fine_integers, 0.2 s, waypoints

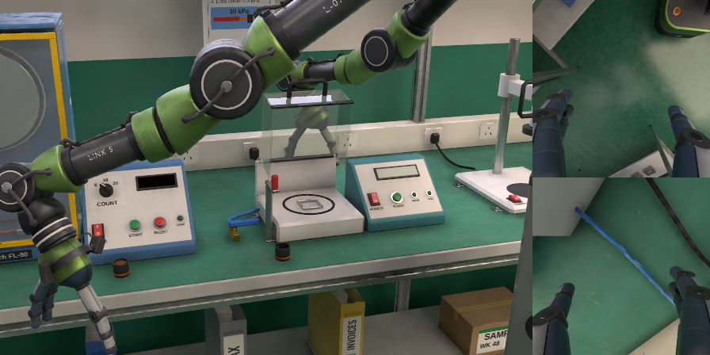R 569 -398 95, 0 0 -100, 100 0 0, 126, tips 0 -75 146, 12 74 147, -12 74 147. L 516 555 91, 0 0 -100, -100 0 0, 126, tips 0 75 145, 12 -74 147, -12 -74 147. Camera -149 1103 636, 47 -81 -34, -87 -50 0
56857,-39842,9515,-22215,-22208,29,12610,0,-7483,14560,1152,7361,14675,-1152,7361,14675,51594,55484,9113,22206,-22201,-14,12610,0,7496,14547,1151,-7389,14657,-1152,-7389,14657

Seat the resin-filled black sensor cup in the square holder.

56811,-39828,9508,-22212,-22210,19,12610,0,-7483,14560,1151,7360,14675,-1151,7360,14675,52293,54390,9026,21061,-23385,15,12185,0,6696,14847,1151,-6789,14857,-1152,-6789,14857
